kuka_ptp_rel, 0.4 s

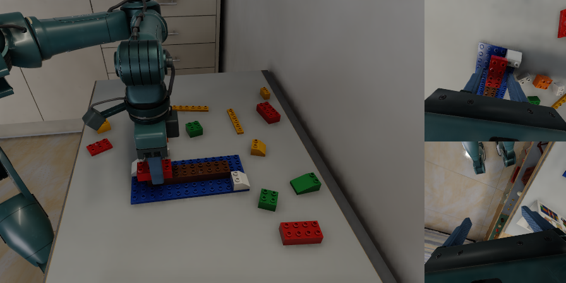R joints 114 17 -68 94 -63 115 -92, 351 -34 285, 0 0 -100, 0 100 0, 110. L joints 46 86 -37 123 92 -99 92, 337 381 55, 0 0 -100, -83 56 0, 51. Torso joints 256. Base. Camera 691 183 463, -54 52 -66, 68 73 2

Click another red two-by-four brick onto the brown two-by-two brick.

L: PTP_REL {A1 4.30, A2 -1.99, A3 3.38, A4 -1.11, A5 3.13, A6 -7.17, A7 0.90}
